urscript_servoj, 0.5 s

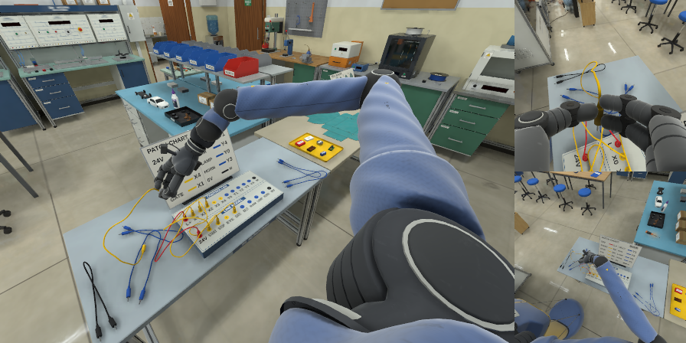R joints 99 68 -100 124 -42 11 173, 691 -191 281, 25 67 -70, 93 -38 -3, 2, tips 0 -15 160, 15 8 161, -15 12 161. Torso joints 728. Base. Head -44 38. Camera 117 -69 756, 56 -55 -62, -70 -71 0
servoj([1.7221, 1.1894, -1.7497, 2.1616, -0.7312, 0.1914, 3.0257])
rq_move(252)
set_thumb([0.000, -0.015, 0.160])
set_index([0.015, 0.008, 0.161])
set_middle([-0.015, 0.012, 0.161])
set_torso([0.728])
set_base([0.000, 0.000, 0.0000])
set_head([-0.7760, 0.6647])

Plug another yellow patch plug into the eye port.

servoj([1.4385, 1.4783, -1.7999, 2.1641, -0.2165, 0.2566, 2.7738])
rq_move(255)
set_thumb([0.000, 0.001, 0.150])
set_index([0.015, -0.004, 0.153])
set_middle([-0.015, -0.002, 0.154])
set_base([0.000, 0.000, -0.0005])
